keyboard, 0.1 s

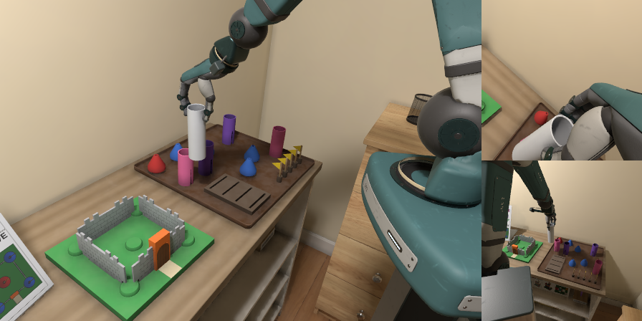R -79 308 726, 0 100 2, -83 -1 55, 38, tips 15 19 124, 21 72 126, 4 71 125. Base. Camera 557, 4 51 86, 100 -9 0

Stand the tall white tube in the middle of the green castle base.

> a14 f4 s26 q3 x15
